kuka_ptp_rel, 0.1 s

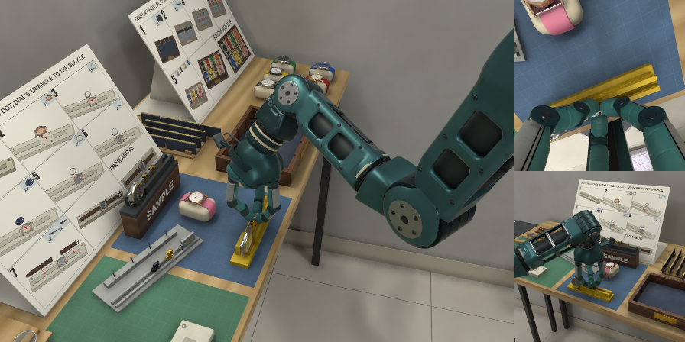R joints 29 10 96 37 -90 114, 442 -123 46, 0 0 -100, -74 -67 0, 4, tips 0 -10 152, 9 5 152, -9 5 153. Torso joints 779. Base. Camera 166 464 665, 33 -71 -63, -91 -43 0

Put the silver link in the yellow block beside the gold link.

PTP_REL {A1 -0.20, A2 -0.14, A3 0.05, A4 -0.06, A5 0.19, A6 0.10}
GRIP(0.0)
SET_thumb({thumb_x 0.0, thumb_y 1.0, thumb_z -0.2})
